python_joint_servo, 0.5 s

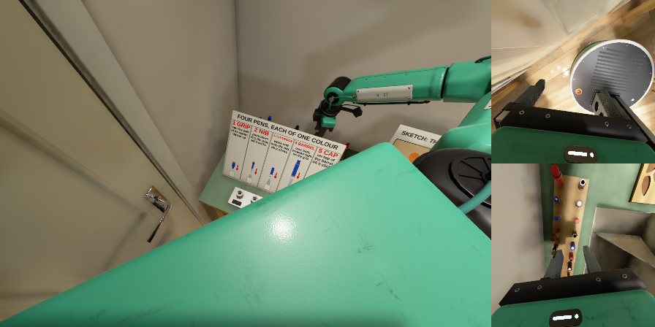R joints 78 79 -113 100 -99 57 -32, 452 -528 967, -1 0 -100, -84 55 1, 40. L joints -35 24 -20 93 8 -52 25, 131 289 647, 0 0 -100, 0 -100 0, 110. Torso joints 849. Base. Head -26 60. Camera 112 -31 1623, 45 -22 -87, -43 -90 0
right.servo_j([1.363, 1.370, -1.965, 1.746, -1.732, 0.997, -0.563])
right.gripper.move(0.040)
left.servo_j([-0.614, 0.415, -0.346, 1.627, 0.144, -0.910, 0.434])
left.gripper.move(0.110)
torso.move(0.849)
base.move(0.000, 0.000, 0.000)
head.move(-0.450, 1.050)

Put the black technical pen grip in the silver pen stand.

right.servo_j([1.315, 1.350, -1.974, 1.717, -1.748, 0.939, -0.474])
